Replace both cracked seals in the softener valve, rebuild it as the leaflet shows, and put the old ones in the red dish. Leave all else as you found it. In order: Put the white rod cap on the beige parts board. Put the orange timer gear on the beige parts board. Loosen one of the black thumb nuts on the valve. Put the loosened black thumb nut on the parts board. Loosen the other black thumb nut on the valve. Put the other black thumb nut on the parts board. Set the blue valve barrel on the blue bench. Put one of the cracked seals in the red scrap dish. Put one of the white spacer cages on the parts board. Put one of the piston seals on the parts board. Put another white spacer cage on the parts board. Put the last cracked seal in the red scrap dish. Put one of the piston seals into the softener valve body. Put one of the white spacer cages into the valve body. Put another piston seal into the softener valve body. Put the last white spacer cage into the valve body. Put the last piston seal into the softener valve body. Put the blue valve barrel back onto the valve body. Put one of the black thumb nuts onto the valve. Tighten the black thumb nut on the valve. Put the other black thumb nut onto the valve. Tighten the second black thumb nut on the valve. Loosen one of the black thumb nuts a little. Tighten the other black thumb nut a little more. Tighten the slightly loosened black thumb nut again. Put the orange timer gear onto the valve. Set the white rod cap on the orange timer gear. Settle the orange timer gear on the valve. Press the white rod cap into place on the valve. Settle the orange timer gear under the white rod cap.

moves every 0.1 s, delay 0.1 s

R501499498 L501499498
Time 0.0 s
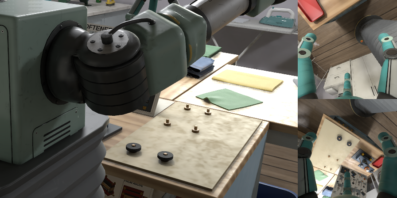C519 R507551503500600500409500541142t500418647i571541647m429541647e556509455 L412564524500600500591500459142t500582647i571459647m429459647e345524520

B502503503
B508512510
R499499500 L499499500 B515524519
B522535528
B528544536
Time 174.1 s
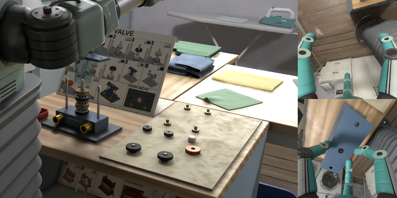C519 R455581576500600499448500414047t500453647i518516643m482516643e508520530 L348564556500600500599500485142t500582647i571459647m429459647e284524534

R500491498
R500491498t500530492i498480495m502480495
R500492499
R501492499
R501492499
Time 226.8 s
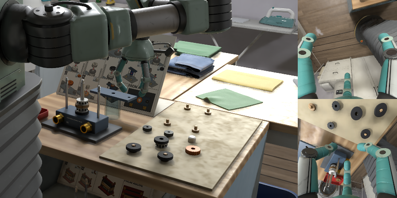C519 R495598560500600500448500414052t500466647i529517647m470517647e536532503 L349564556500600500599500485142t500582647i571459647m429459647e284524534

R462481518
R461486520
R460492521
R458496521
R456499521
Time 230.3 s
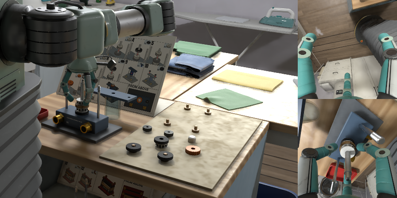C519 R456617579500600500448500414050t500467647i528516647m471517647e509544534 L348564556500600500599500485142t500582647i571459647m429459647e284524534

hold
Rt500504500i497498500m504498500
Rt500505500i496498500m505497500
Rt500505500i496498500m505497500
Rt500505500i496498500m505497500
Rt500505500i496497500m505497500
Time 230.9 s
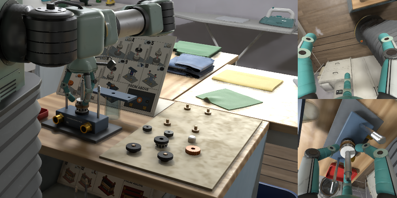C519 R456617579500600500448500414039t500473646i524514647m477513647e509544534 L348564556500600500599500485142t500582647i571459647m429459647e284524534

Rt500505500i496497500m505497500
Rt500505500i496497500m505497500
Rt500501500i499500500m501499500
Rt500504498i494497497m506496497
Rt500508496i488493494m511493494
Rt500510496i487493494m513493493
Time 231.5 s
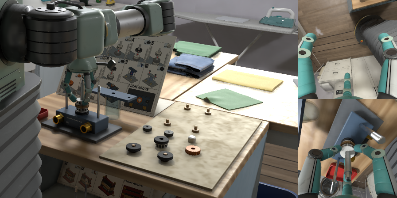C519 R456617579500600500448500414032t500476647i522513647m480511647e509544534 L348564556500600500599500485142t500582647i571459647m429459647e284524534

Rt500507497i490494496m510495495
hold
hold
R501498498
R501497498
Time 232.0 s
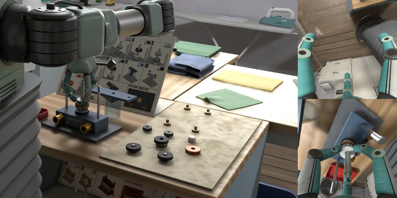C519 R456617579500600500448500414030t500477646i521512646m481511646e509544534 L348564556500600500599500485142t500582647i571459647m429459647e284524534

R501495498
R500494499
R500494499
R500493499
R500492499
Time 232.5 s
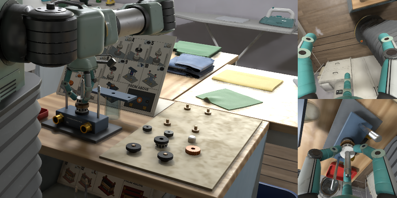C519 R456616579500600500448500414030t500477646i521512646m481511646e509543534 L348564556500600500599500485142t500582647i571459647m429459647e284524534

R500491499
R500492498
R501492498
R501492498
R501492498
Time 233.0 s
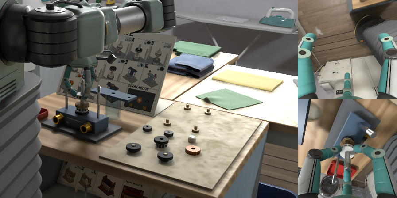C519 R456612579500600500448500414030t500477646i521512646m481511646e509541534 L348564556500600500599500485142t500582647i571459647m429459647e284524534

R500493498
R500493499
R500492499
R500492499
R500492499
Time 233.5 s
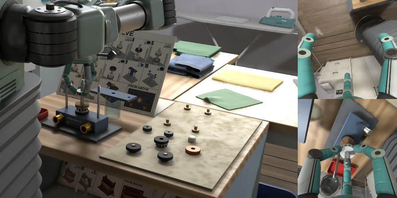C519 R456609579500600500448500414030t500477646i521512646m481511646e510539534 L348564556500600500599500485142t500582647i571459647m429459647e284524534

R501492499
R501492499
R501492499
R500492498
R500492498
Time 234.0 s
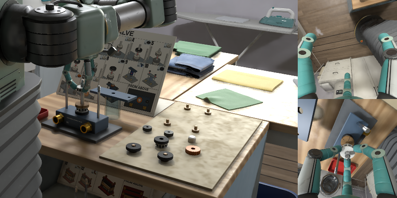C519 R456607579500600500448500414030t500477646i521512646m481511646e510537533 L348564556500600500599500485142t500582647i571459647m429459647e284524534

R501492498
R501492498
R501492498
R501492498
R501492498i490495496m510496496
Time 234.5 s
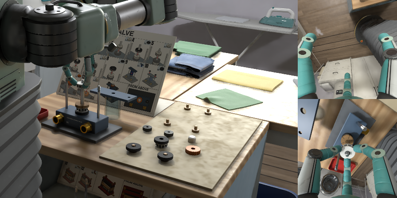C519 R456603579500600500448500414030t500477646i521512646m481511646e510535533 L348564556500600500599500485142t500582647i571459647m429459647e284524534

R500492499
R500492499
R500492499
R500492499
R500493499
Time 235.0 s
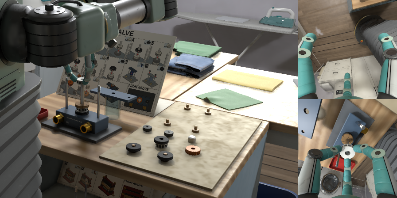C519 R456600579500600500448500414030t500477646i521512646m481511646e510533533 L348564556500600500599500485142t500582647i571459647m429459647e284524534

R501493499
R501492498
R501492498
R500492498
R500493499
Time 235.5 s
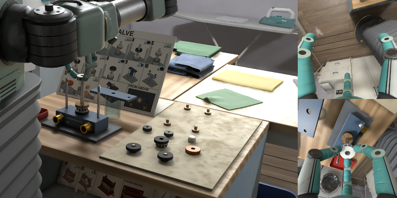C519 R456598579500600500448500414030t500477646i521512646m481511646e510531532 L348564556500600500599500485142t500582647i571459647m429459647e284524534

R501492499
R501494499
hold
hold
hold
R509498494
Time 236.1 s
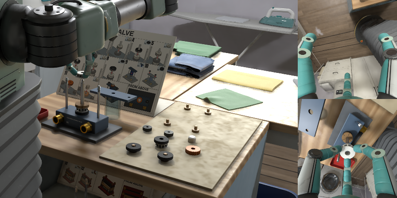C519 R456596579500600500448500414030t500477646i521512646m481511646e509530532 L348564556500600500599500485142t500582647i571459647m429459647e284524534

R518497488
R532496482
R540496477
R545496475
R545498473
